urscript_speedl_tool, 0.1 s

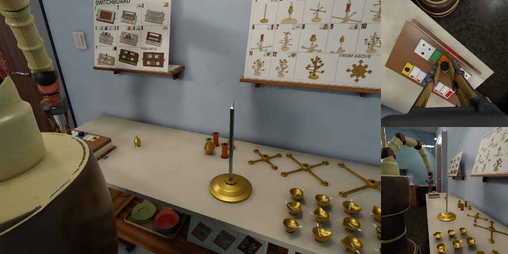R -576 505 963, 0 100 0, -97 0 -23, 24. Base. Camera 593, -2 45 89, 100 5 0

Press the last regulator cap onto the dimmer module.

speedl(in_tool([0.004, -0.004, 0.006, 0.00, 0.00, 0.00]), a=5)
rq_move(226)
set_base([0.000, 0.000, 0.00])
